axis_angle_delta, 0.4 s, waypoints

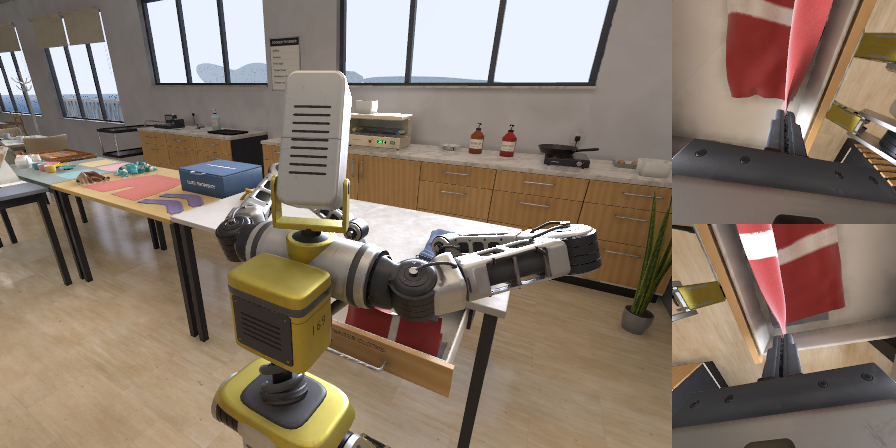R 328 -210 862, -9 2 -100, 100 1 -8, 2. L 324 44 851, -8 -2 -100, -100 0 8, 2. Base. Camera -488 -366 1448, 80 47 -37, 51 -86 1

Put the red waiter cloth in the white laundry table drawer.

right position: 5.3 0.1 -5.7; rotation: -0.04 1.00 0.04 3.8; gripper: 0.5
left position: 4.9 0.0 -5.3; rotation: -0.03 1.00 0.01 3.8; gripper: 0.1
